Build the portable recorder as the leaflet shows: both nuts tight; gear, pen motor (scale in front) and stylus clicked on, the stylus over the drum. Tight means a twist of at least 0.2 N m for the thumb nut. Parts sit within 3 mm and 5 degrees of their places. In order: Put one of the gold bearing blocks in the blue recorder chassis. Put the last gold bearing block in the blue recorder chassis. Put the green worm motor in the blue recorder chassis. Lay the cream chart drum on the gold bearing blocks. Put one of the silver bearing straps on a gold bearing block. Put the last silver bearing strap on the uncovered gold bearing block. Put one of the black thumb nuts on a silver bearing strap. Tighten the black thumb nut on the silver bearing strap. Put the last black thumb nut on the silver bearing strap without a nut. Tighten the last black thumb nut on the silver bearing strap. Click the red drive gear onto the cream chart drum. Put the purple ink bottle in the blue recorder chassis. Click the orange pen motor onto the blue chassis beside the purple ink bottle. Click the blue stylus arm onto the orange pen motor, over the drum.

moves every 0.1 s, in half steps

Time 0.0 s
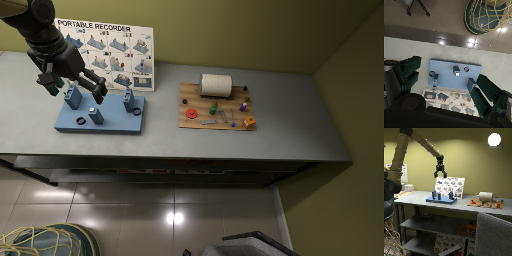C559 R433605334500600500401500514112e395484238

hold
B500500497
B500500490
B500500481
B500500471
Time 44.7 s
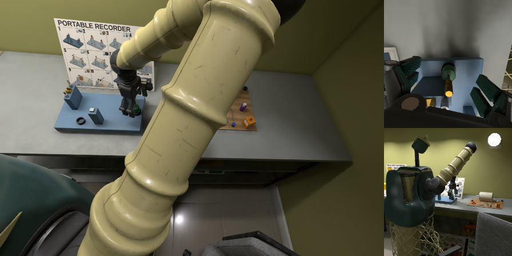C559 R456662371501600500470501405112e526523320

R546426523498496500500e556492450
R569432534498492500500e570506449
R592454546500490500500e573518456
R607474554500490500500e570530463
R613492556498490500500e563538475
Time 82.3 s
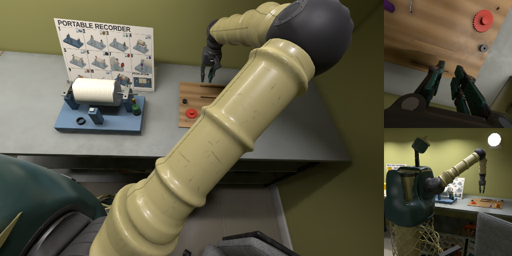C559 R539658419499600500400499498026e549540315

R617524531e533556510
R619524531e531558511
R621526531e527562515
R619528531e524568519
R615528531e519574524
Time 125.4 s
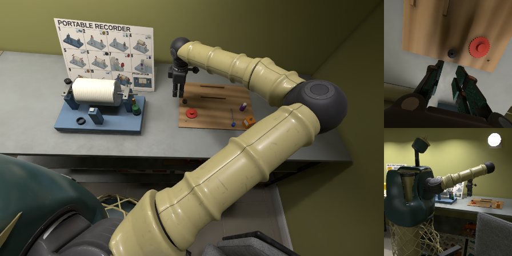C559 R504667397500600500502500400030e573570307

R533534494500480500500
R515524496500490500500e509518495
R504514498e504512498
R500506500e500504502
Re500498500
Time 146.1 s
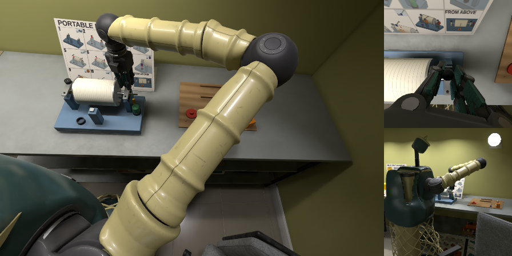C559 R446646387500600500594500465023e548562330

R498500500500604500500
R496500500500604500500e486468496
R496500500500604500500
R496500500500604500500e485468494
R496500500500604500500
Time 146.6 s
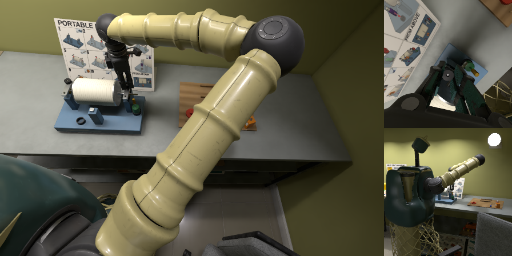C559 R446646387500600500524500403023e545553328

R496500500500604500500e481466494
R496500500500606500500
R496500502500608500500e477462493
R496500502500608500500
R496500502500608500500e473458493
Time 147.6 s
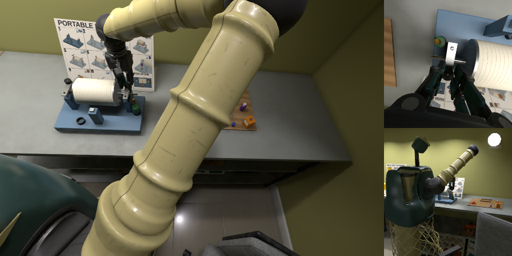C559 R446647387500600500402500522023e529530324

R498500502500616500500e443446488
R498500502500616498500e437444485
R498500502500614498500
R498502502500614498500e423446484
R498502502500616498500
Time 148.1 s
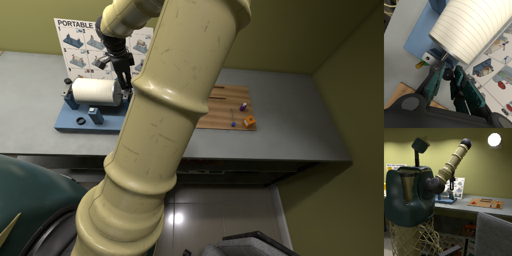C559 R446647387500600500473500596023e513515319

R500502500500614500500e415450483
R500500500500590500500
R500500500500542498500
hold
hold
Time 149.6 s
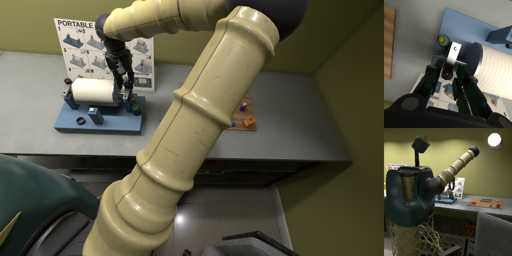C559 R446647387500600500401500486033e531532324

R500500500500392500500e539550512
R500500500500392500500
R498502500500390500500e531546509
R498500500500390500500e529548509
R500502500500392500500
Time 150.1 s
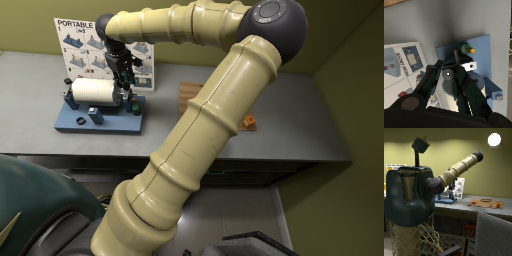C559 R446647387500600500461500408033e540545327

R500500500500394500500e523540509
R498500500500396500500
R498502500500396500500e519538508
R500502500500398500500
R500500500500396500500e517536506
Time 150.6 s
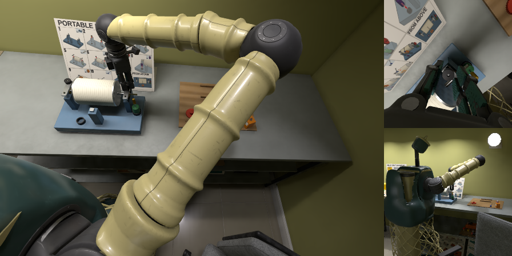C559 R446647387500600500554500416033e545555329

R498498500500396500500
R500500500500396500500e513534505
R500500500500396500500
R500500500500396500500e511532505
R498500498500396500500
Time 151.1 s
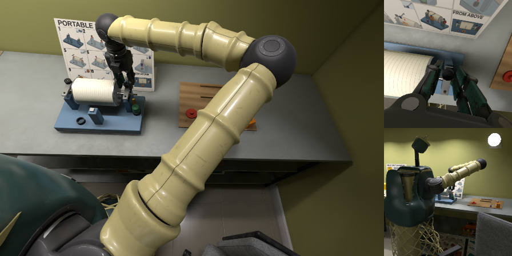C559 R446647387500600500600500498033e549563331

R498500500500394500500e510532505
R498500500500394500500
R500500500500418500500e508524503
R500500500500462500500
R498500500500490500500
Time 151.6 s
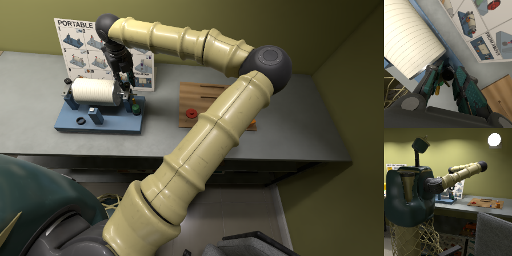C559 R446647387500600500580500560033e551570332

R498500500
hold
hold
R500500500500544500467
R500500500500588500500e494476495
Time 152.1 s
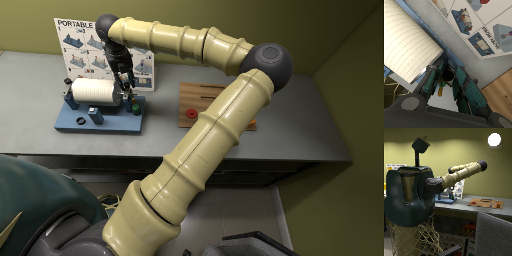C559 R446647387500600500591500542028e550568331

R498498500500602500500e494476495
R498500498500604500500e494476495
R498500498500606500500
R496500498500606500500e490472495
R496500498500606500500
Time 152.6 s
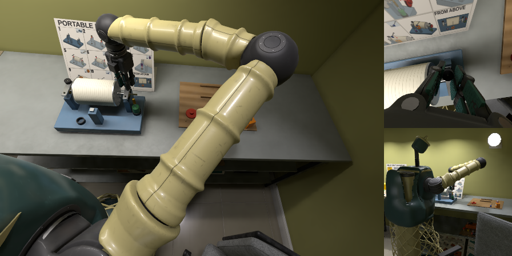C559 R446647387500600500585500448023e548561330

R496500498500604502500e489470495
R496500498500604500500e489472495
R496500498500606500500
R496500500500604500500e485466494
R496500500500604500500
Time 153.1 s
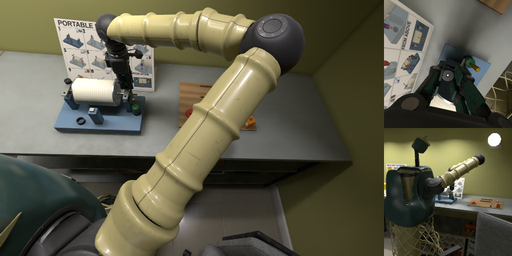C559 R446647387500600500504500400023e544552328

R496500500500604500500e481464494
R496500500500606500500
R496500502500610500500e475460493
R496500502500610500500e473458493
R496500502502610500500e469456493
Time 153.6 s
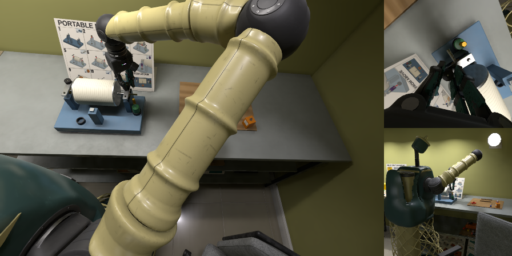C559 R446647387500600500418500443023e538541326

R496500502502610500500
R496500502500610500500e461452490
R498500502500610498500e459452489
R498500502500614498500
R498500502500616498500e443444488
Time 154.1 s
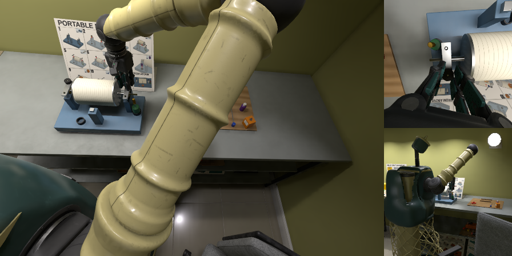C559 R446647387500600500409500542023e528528323

R498500502500614498500
R498500502500614498500e433444485
R498500502500614498500
R498500502500616498500e421446483
R498500500500616498500
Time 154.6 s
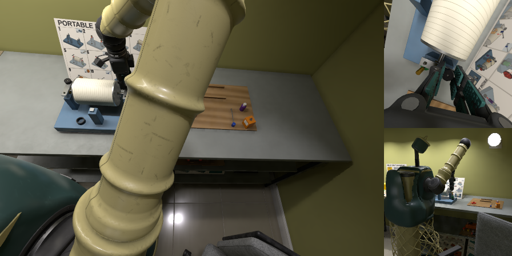C559 R446647387500600500494500600023e510514319

R500500500500588498500e431460486
R500500500500542498500
hold
hold
R498500500500452500515
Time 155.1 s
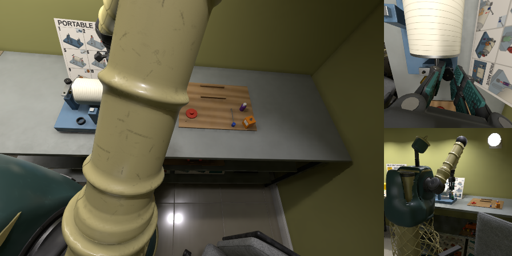C559 R446647387500600500520500598023e501509317

R498500500500404500510e573542516
R502500500500384500500
R504500500500384500500e579556517
R496498500500384500500
R496500500500384500500e567560517
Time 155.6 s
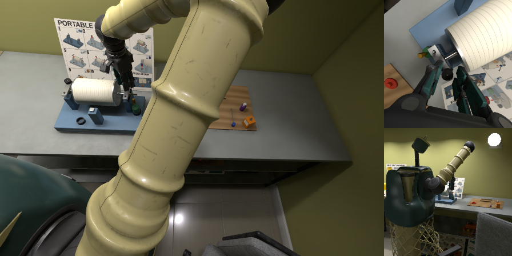C559 R445647387500600500423500564033e520521321

R500500500500388500500
R502502500500390500500e553556516
R498500500500390500500
R498500500500390500500e541552514
R498500500500392500500e539552512
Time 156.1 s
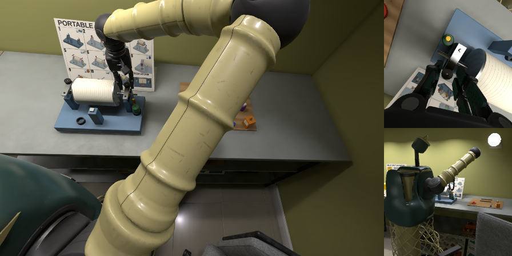C559 R445647387500600500406500467033e534536325

R500502500500390500500
R500502500500390500500e529546509
R498500500500394500500e527546511
R498500500500396500500e523542509
R500500500500394500500e521540508
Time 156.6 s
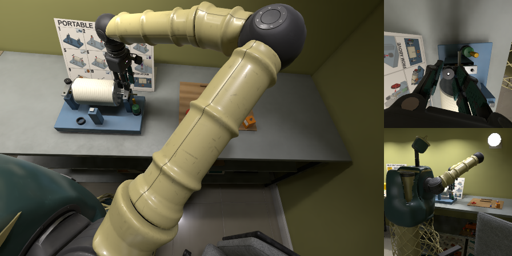C559 R446647387500600500479500402033e542548328

R500500500500394500500e519540508
R500500500500396500500e517536508
R498502500500396500500
R500500500500396500500e513534505
R500498500500394500500
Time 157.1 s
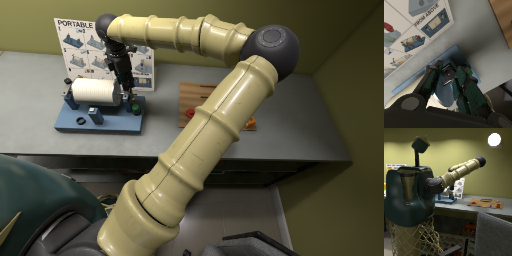C559 R446647387500600500569500428033e547558330

R500500498500394500500e513534505
R498500500500394500500
R498502500500396500500e509532507
R498500500500394500500
R500500500500394500500e510530505
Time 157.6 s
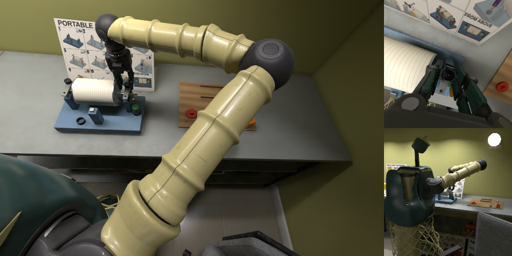C559 R446647387500600500598500518033e549566331

R500500500500394500500
R500500500500412500500e508526503
R498500500500452500500
hold
hold
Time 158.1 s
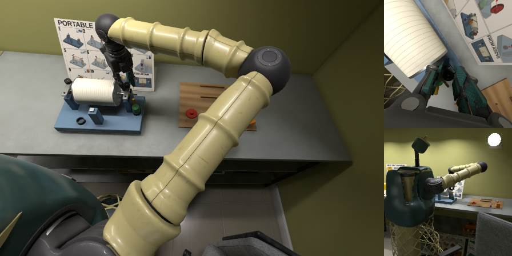C559 R445647387500600500577500564033e551570332

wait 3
R500500500
hold
hold
R500502500500542500467
R500502500500586500500e496480496
R498498500500602500500
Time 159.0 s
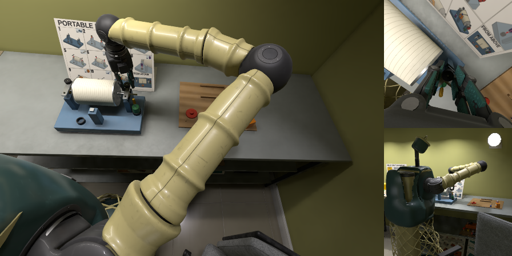C559 R446647387500600500593500538023e550568331

R498498498500604500500e494476495
R498498498500602500500
R498498498500604500500e490472495
R496498498500604500500e490474497
R496498498500602500500
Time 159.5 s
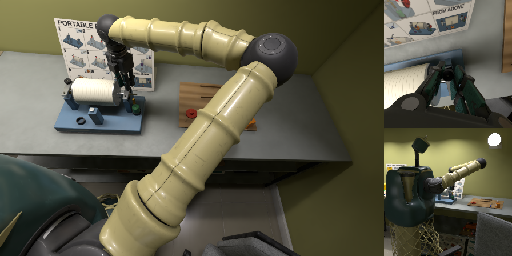C559 R446647387500600500584500445023e548561330

R496498498500602500500e484468496
R496498500500602498500e486472496
R496498500500604500500
R496498500500604500500e483464494
R496498500500606500500
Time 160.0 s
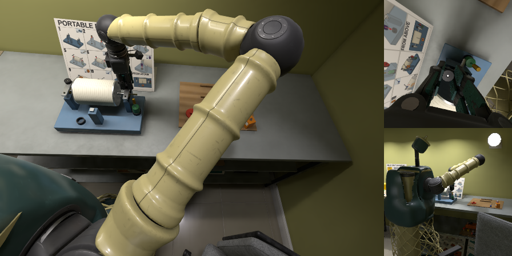C559 R446647387500600500502500400023e544552329

R496498500500608500500e479462494
R496498502500608500500
R496498502500608500500e475460493
R496498502500608500500
R496498502500608500500e471458491
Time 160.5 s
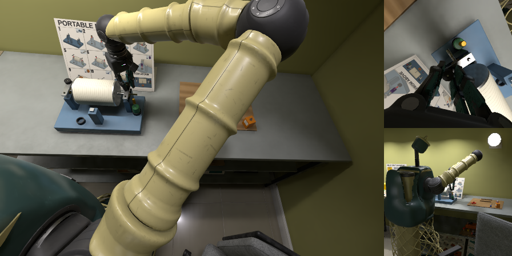C559 R446647387500600500416500445023e538541326

R496498502500608500500
R496498502500608500500e463452490
R496498502500610500500e459452489
R498498502500600498500e459454489
R498498502500582498500
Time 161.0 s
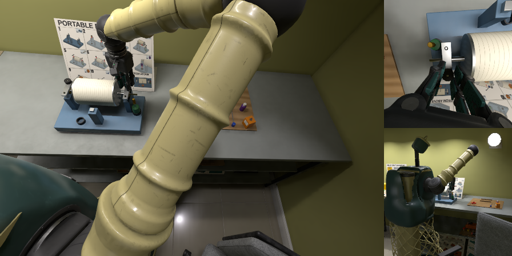C559 R446647387500600499408500540023e528529324

R498498502500568498500e465464492
R498498502500564498500
R498498502500554498500e471472493
R498498502500538498500
R500500500500498500500
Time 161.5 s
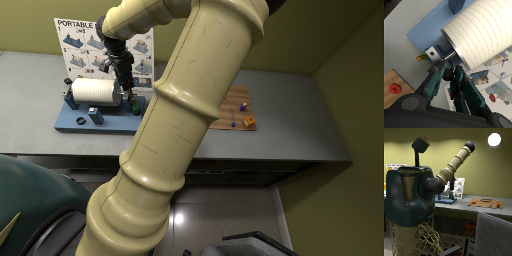C559 R446647387500600499440500580023e521522322

hold
hold
hold
hold
R500500500500498500514
R500500500500498500508
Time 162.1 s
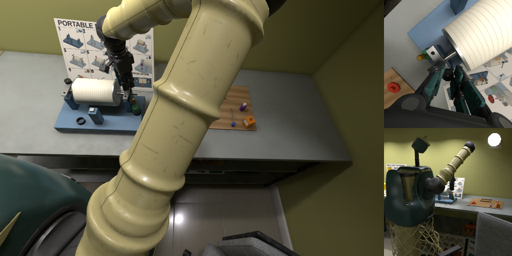C559 R446647387500600499436500577023e521522322

hold
hold
hold
R498496500
R498492500
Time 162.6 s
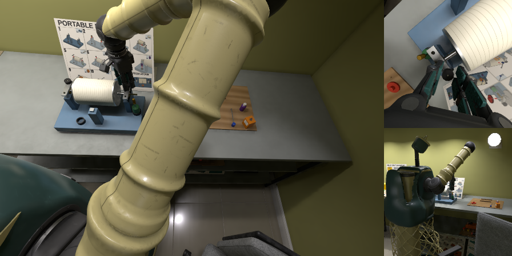C559 R446647387500600499436500576031e521522322

R504476500
R510458499500498500500e518490478
R531456495500494500500e535494470
R555468492500488500500e552500463
R583498491500482500500e571516461
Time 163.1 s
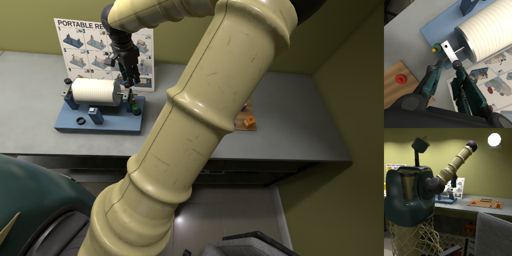C559 R455638386500600500431500572031e529521315

R606528489500480500500e582532465
R616546488500478500500e586542463
R618550489500476500500e585544461
R618552487500476500500e583548459
R616548488500476498500e577546458
